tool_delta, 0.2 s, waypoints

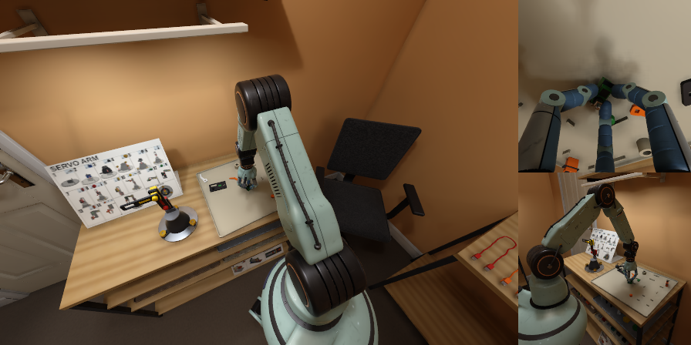R -57 717 554, 0 100 1, -81 -1 59, 18, tips 0 -18 146, 14 10 146, -13 9 146. Base. Head -48 48. Camera 1553, 0 74 67, 100 0 0

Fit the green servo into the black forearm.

R501500482500500501485t500506498i496494497m503496498 B500500500
